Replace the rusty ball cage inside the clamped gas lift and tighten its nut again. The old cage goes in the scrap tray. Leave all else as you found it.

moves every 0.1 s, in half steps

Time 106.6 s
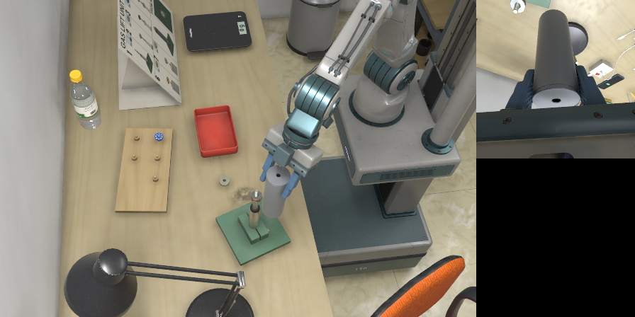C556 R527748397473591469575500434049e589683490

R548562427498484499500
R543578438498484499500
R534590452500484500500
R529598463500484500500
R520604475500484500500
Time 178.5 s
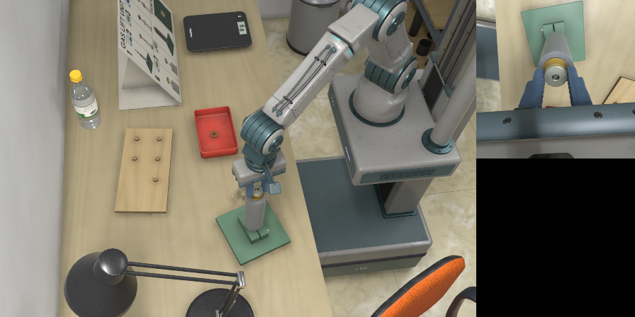C556 R517777414501600499404500472028e577691474

R499502502501612503500
R499502502499612502500
R499502502499588502500
R499502502502544501500
R499502502502512501500
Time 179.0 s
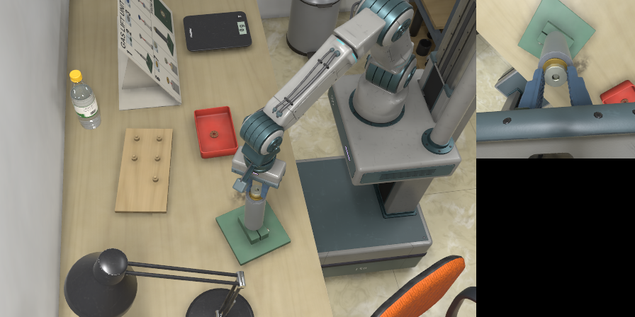C556 R517777414501600499409501541028e580692471

hold
hold
R499502502500500500515
R499502502500500500510
hold
hold
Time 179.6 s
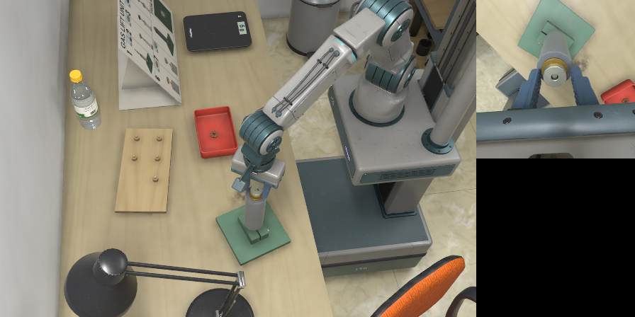C556 R517778415501600499409501542038e580692471

R502500501500474500500
R500500500500430500500
R500500500500400500500
R500498500500390500500
R500498500500388500500
